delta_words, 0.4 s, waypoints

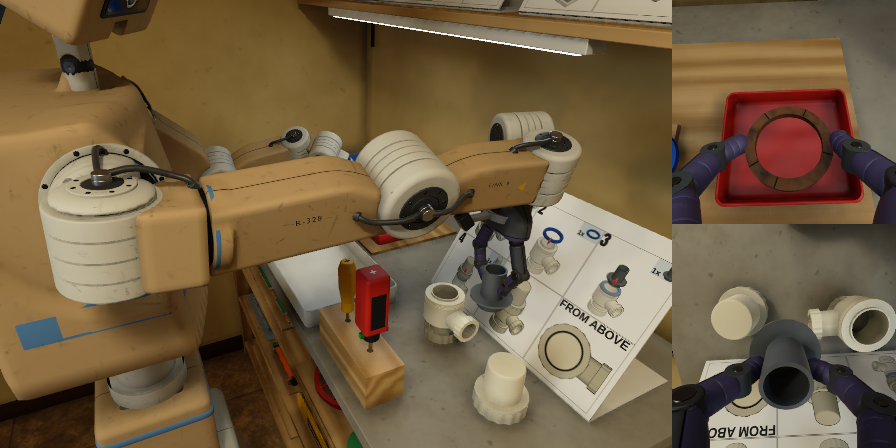R 245 432 618, 0 100 0, -33 0 94, 28, tips 0 -21 145, 0 23 146. L 110 541 1123, 60 76 27, 41 0 -91, 63, tips 0 44 146, 0 -36 147. Base. Camera 624, -1 47 88, 100 1 0

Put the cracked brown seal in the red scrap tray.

R right 0 ccw 1 close 14t500528487i500459477 L right 10 down 25 tipaway 1 cw 1 tipright 1 close 15t500490499i500514498 B500500500
